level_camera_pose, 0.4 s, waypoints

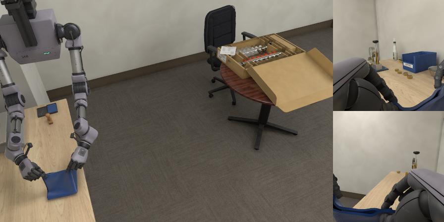R -695 1192 900, 68 73 -7, 31 -37 -87, 0, tips 16 41 122, 21 58 124, 5 45 63, -12 43 55, -28 40 51. L -574 1187 932, -54 74 -41, -18 38 91, 0, tips 15 -38 125, 21 -52 126, 5 -45 62, -12 -43 56, -28 -40 51. Base. Camera 1322, -3 65 76, 100 4 0
R326798475568573493531463413000t500500500i500500500m500500500r500500500l500500500 L356797483446574459482538591000t500500500i500500500m500500500r500500500l500500500 B500500500

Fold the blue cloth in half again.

R326797473569572492530461413000t500505498i499494498 L357796482447573457482539590000t502485495i499514494m500501501
